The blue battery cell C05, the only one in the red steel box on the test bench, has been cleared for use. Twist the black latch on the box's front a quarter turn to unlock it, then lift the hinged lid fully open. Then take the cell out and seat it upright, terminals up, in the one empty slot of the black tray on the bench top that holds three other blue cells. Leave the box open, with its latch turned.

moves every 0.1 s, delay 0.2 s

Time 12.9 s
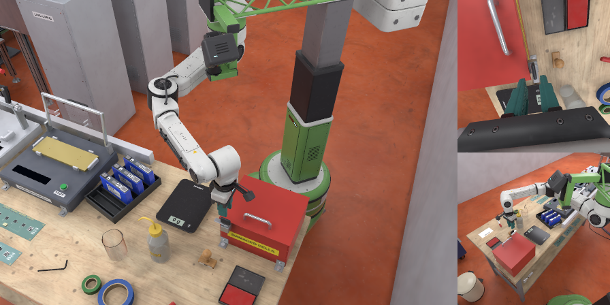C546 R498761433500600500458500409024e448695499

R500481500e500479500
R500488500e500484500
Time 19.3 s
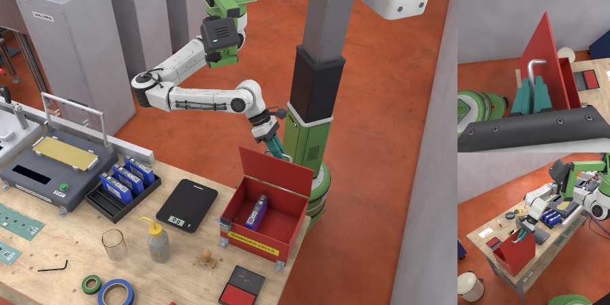C546 R545736472547577457457478413010e436698509

R511502524499499502500
R510503523499499502500
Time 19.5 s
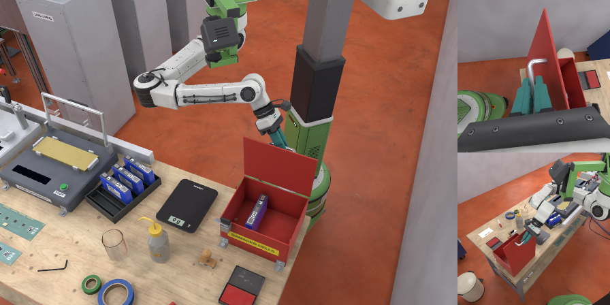C546 R548737478546577455457475413010e439698506

R510505522498499501500
R510506521498499501500
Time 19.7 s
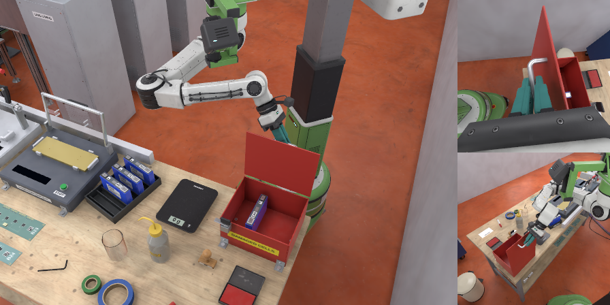C546 R550737483545577455457474413010e442698504

R508506519499499501500
R506505515499499501515
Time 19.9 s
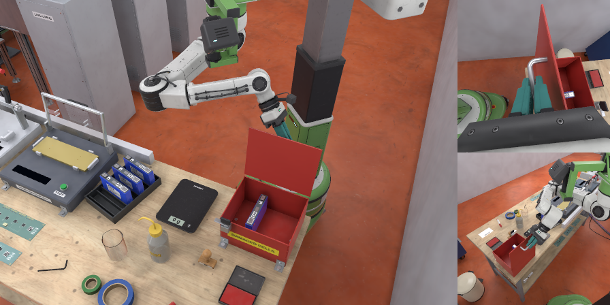C546 R552739487545576453457472414010e445698502

R504502509500499501510
R501500504
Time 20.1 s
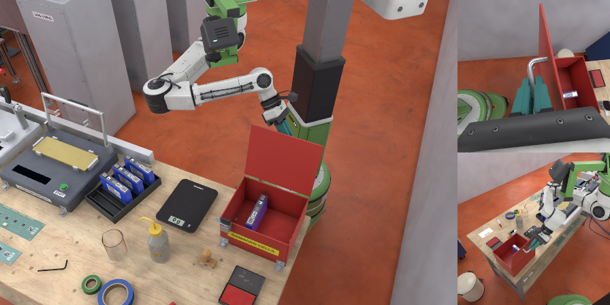C546 R554740490544576452458471414010e447699500

hold
hold
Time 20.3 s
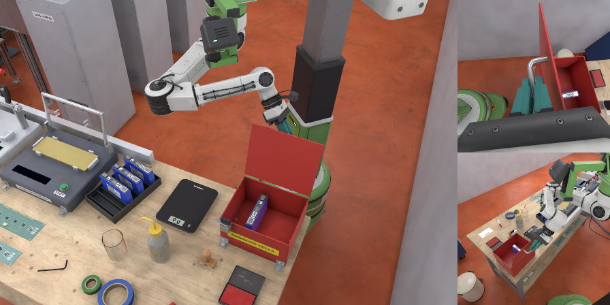C546 R554740491544576453458471414018e448699500

hold
hold
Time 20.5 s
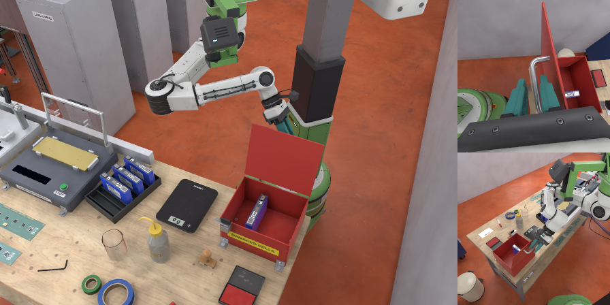C546 R554740492544576453458471414020e448699500

hold
R496491505
R494480510501499499503
